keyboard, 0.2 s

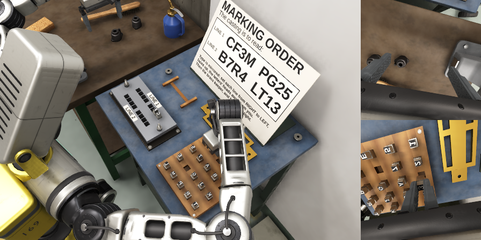R 105 844 421, 0 100 0, 83 0 56, 12. L -283 748 890, 0 100 0, -83 0 -56, 110. Base. Camera 912, -2 85 53, 100 2 0

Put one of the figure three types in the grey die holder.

R> a24 r21 w20 x12
